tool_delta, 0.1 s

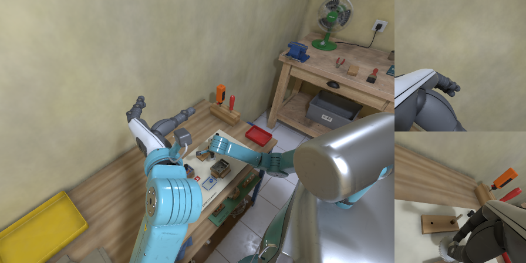R 49 911 715, -1 100 1, -2 -1 100, 0, tips 15 36 124, 16 58 125, 7 44 64. L -79 316 379, 33 8 94, 94 -2 -33, 96, tips 15 12 123, 21 -106 124, 4 -106 125. Base. Camera 1021, -2 72 69, 100 3 0

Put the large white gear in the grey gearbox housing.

R472466502501499500501t501508498i501492498m500500499 L500500500500500500500 B500500500
